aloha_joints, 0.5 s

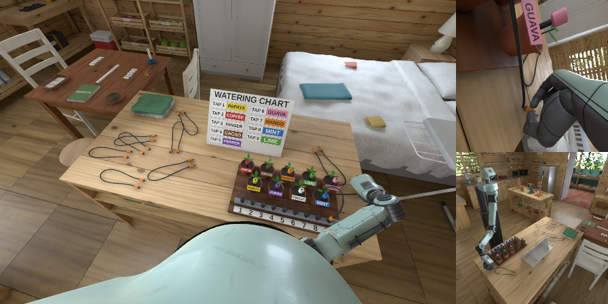R joints 50 29 70 35 -61 -93, 610 -483 844, 26 -48 -84, 91 42 4, 0, tips 22 41 128, 25 68 130, 8 54 77, -13 51 68. Torso joints 655. Base. Camera 102 18 1628, 59 15 -79, 25 -97 0
[0.877, 0.498, 1.213, 0.604, -1.057, -1.616, 0.00, 0.022, 0.041, 0.128, 0.025, 0.068, 0.130, 0.008, 0.054, 0.077, -0.013, 0.051, 0.068, 0.655, 0.000, 0.000, 0.000]

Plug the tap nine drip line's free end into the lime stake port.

[0.895, 0.528, 1.195, 0.602, -1.155, -1.643, 0.00, 0.023, 0.047, 0.125, 0.025, 0.062, 0.127, 0.008, 0.053, 0.077, -0.013, 0.051, 0.068, 0.655, 0.000, 0.000, 0.000]
